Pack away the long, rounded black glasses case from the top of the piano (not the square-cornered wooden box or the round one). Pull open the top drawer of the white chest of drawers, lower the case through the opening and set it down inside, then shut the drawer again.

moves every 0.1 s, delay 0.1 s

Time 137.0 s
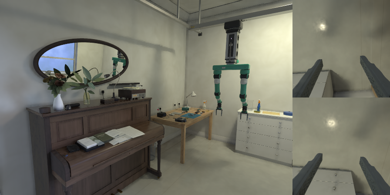C507 R906677913500600500423500563080e876573881 L835677988500600500423500564080e809571956

hold
R500497500 L500497500e500497500
R500490500e500490500 L500490500e500490500
R500481500e500481499 L500481500e499481499
R500472500e498475498 L500472500e497476497
R500466500e495472495 L500466500e496473495
R500465500e496470496 L500465500e496471495
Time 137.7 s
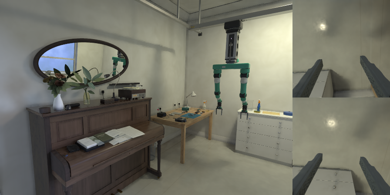C507 R906672913500600500423500564080e876569881 L835672988500600500423500563080e808567956

R500469500e500469500 L500469500e500469500
R500478500e504473505 L500479500e504471505
L500489500
hold
hold
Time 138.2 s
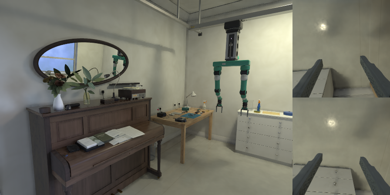C507 R906662913500600500423500564080e876557881 L835662988500600500423500563080e809556956

hold
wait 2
L503499503501500499500
L509498508504500496500
L517495516507501493500
L526492524511501489500
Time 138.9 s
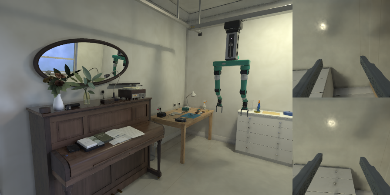C507 R906661913500600500423500564080e876557881 L836661989501600501423500563080e809556956

L534486533514502486500
L543479541518502482500
L550469549522502478500
L556457555526502475500
L559443560530501472500
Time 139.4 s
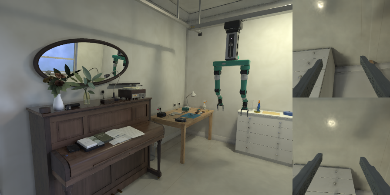C507 R906661913500600500423500564080e876557881 L849656999520596520424502565080e808556954

L559426563534501469500
L557407564538500467500
L551388561542498465500
L541368555545497463500
L529350546547495461500
